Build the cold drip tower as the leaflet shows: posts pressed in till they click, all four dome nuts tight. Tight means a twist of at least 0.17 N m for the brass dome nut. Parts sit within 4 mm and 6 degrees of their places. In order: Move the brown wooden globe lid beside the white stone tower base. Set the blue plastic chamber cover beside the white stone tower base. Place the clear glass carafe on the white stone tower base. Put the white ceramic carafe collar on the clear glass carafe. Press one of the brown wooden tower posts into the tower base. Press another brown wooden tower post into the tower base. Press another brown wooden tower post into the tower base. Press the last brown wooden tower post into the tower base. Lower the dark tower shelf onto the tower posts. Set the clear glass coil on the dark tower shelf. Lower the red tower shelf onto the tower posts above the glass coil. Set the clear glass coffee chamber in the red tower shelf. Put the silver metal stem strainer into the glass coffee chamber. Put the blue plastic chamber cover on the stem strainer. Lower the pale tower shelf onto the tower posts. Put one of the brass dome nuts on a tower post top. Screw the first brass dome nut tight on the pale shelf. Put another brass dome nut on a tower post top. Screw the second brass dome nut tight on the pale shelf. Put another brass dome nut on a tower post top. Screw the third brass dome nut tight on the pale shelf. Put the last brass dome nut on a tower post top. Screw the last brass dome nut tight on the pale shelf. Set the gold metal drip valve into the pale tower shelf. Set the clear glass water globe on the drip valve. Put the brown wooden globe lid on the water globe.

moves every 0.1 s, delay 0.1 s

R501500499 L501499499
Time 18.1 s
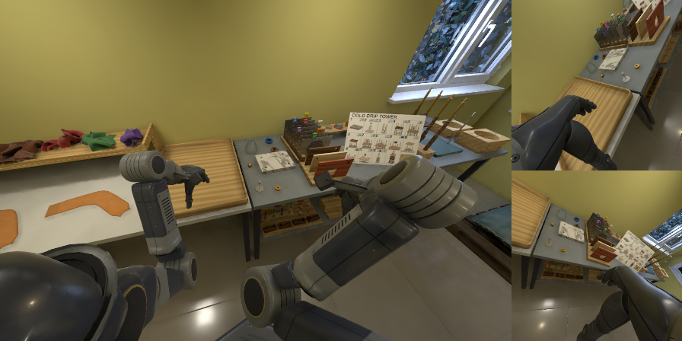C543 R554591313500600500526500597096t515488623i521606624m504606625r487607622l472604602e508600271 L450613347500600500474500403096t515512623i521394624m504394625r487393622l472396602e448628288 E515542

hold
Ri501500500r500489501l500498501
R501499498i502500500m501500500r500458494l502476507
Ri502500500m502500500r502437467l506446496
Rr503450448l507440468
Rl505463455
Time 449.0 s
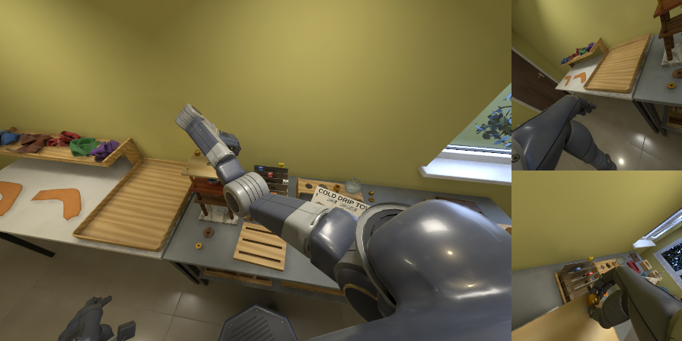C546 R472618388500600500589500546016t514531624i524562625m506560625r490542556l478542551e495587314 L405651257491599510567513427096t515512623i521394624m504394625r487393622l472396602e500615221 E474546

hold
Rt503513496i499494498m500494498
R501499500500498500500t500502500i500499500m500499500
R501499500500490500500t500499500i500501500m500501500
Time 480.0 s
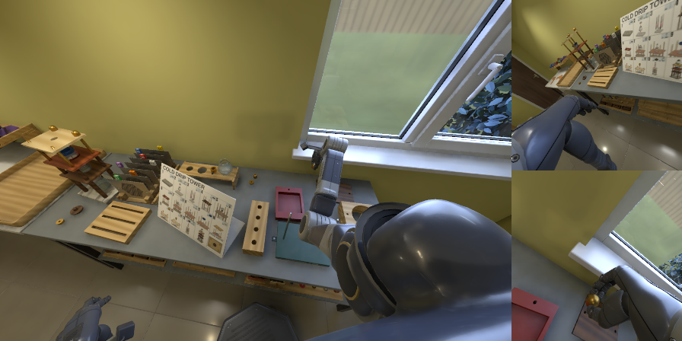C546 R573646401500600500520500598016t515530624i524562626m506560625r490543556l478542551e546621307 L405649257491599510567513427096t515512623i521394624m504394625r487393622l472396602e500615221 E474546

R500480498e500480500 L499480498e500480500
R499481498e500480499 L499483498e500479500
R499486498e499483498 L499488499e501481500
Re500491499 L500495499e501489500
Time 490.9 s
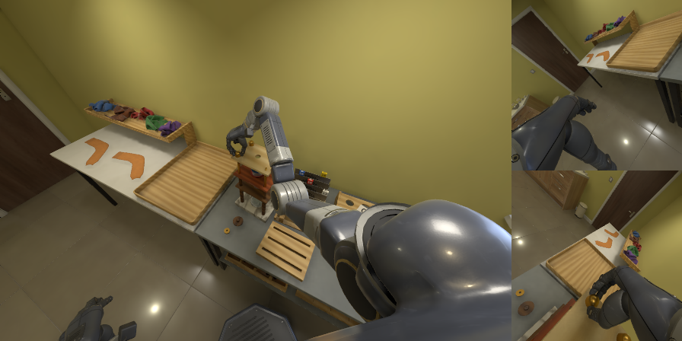C546 R481617391500600500412500547016t515529624i524560625m507560625r490543556l478542551e524608318 L405651257491599510567513427096t515512623i521394624m504394625r487393622l472396602e500614221 E474546

R501502499500552500500
R501501498500552500500
R501502498500552499500
R501502498500552499500
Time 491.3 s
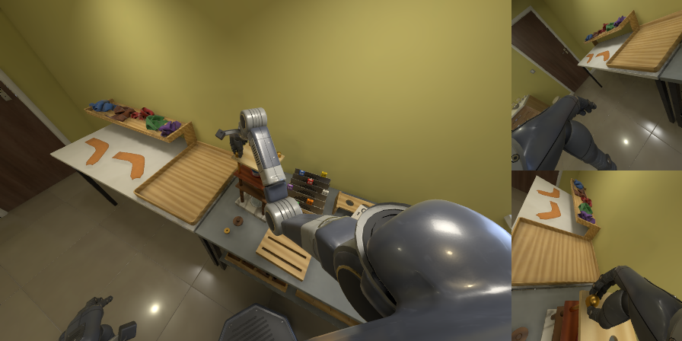C546 R481617391499600500471500596016t514529624i524560625m507560625r490543556l478542551e518613311 L405651257491599510567513427096t515512623i521394624m504394625r487393622l472396602e500614221 E474546

R501502498500552499500
R501502497500552499500
R500502497500552499500
R500502497499551500500t505517495
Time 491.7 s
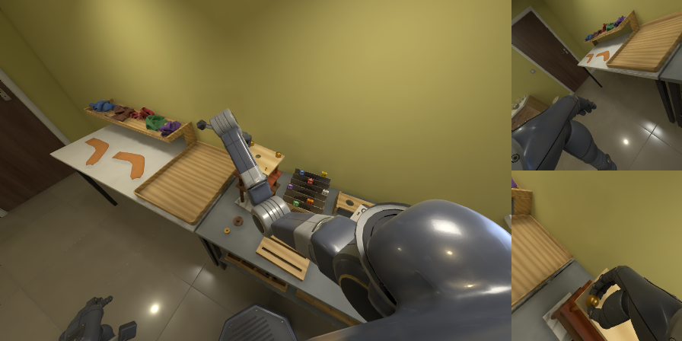C546 R481617390499600500547500588016t514529624i524560625m507560625r490543556l478542551e507605312 L405651257491599510567513427096t515512623i521394624m504394625r487393622l472396602e500614221 E474546

R500501497499547500500
R500501497500542499500
R500501497500532499500
R500501498500516500500
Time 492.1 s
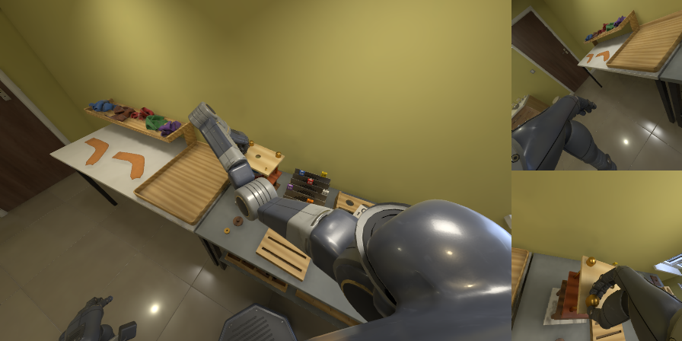C546 R481617390500600501592500540016t514529624i524561625m507560625r490543556l478542551e499588317 L405651257491599510567513427096t515512623i521394624m504394625r487393622l472396602e501614221 E474546

R501501498
R501501498499501500500
hold
hold
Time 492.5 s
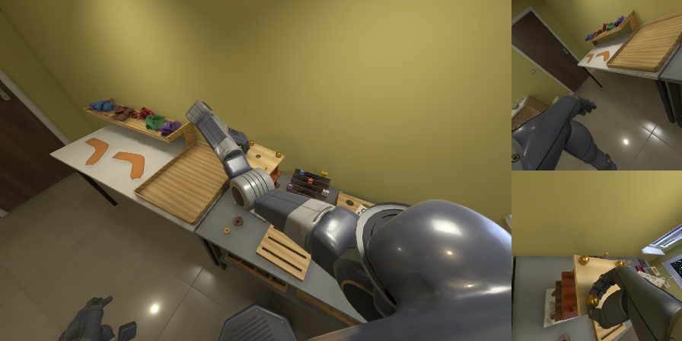C546 R481617390500600500595500532016t515529624i524561625m507560625r490543556l478542551e498586318 L406651256491599510567513427096t515512623i521394624m504394625r487393622l472396602e500614221 E474546

hold
R501499499500500500500
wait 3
R500501498500498500500t503511497i498491497m500497499
R500501498500494500500t501503500i500498500m500499500
